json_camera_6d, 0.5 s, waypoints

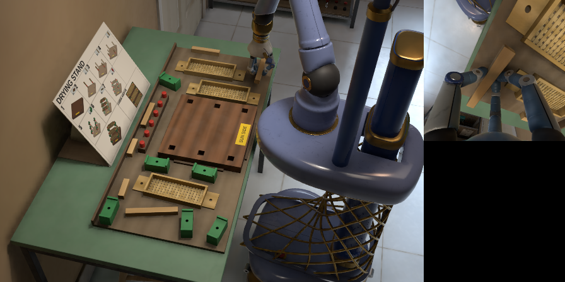R 173 -263 2101, -1 69 72, -97 -18 15, 13, tips 0 -22 147, 7 8 143, -7 8 143. Base. Camera 1420, 0 -68 -74
{"arm": {"position": [0.173, -0.263, 2.101], "rotation": [-0.231, 0.702, -0.674, -0.973, -0.175, 0.151], "gripper": 0.013, "thumb": [0.000, -0.022, 0.147], "index": [0.007, 0.008, 0.143], "middle": [-0.007, 0.008, 0.143]}, "base": [0.000, 0.000, 0.000]}

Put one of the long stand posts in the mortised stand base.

{"arm": {"position": [0.110, -0.243, 2.012], "rotation": [-0.206, 0.441, -0.873, -0.976, -0.151, 0.154], "gripper": 0.000, "thumb": [0.000, -0.003, 0.137], "index": [0.009, -0.007, 0.140], "middle": [-0.009, -0.007, 0.139]}, "base": [0.000, 0.000, 0.000]}
